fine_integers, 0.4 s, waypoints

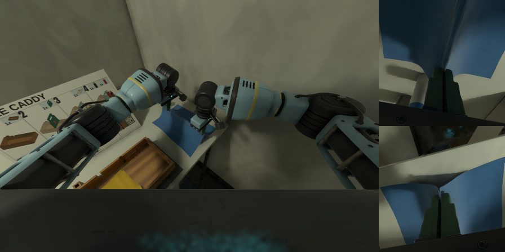R 479 -58 64, 0 0 -100, -74 67 0, 2. L 638 117 64, 13 14 -98, -74 67 0, 2. Base. Head 0 52. Camera 140 0 540, 62 0 -79, 0 -100 0
47855,-5825,6415,12703,-28718,-2,182,63789,11746,6394,-11984,27120,1169,188,0,0,0,5,9073

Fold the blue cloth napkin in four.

47113,-5630,10170,12702,-28690,-8,0,63059,12187,10212,-11990,27135,1185,0,7,-9,1,5,9070
